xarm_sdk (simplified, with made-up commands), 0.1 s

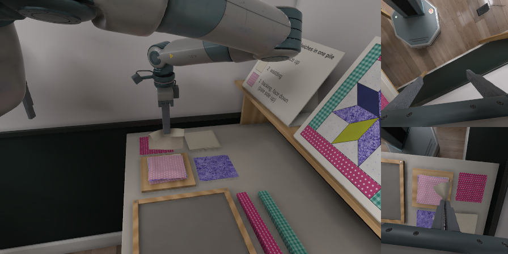R 510 -244 141, 0 -1 -100, 96 29 0, 4. L 443 277 193, 0 0 -100, 0 100 0, 128. Base. Camera -222 -438 598, 85 13 -51, 15 -99 1
right.set_servo_cartesian([510.4, -244.3, 141.5, -179.9, 0.3, 106.8])
right.set_gripper_position(24)
left.set_servo_cartesian([442.6, 276.6, 193.4, -180.0, -0.1, -180.0])
left.set_gripper_position(850)
base.move(0.0, 0.0, 0.0)

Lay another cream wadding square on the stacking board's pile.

right.set_servo_cartesian([498.3, -238.2, 118.6, -179.7, 0.1, 106.8])
right.set_gripper_position(20)
left.set_servo_cartesian([442.8, 276.7, 193.4, -180.0, 0.0, -180.0])
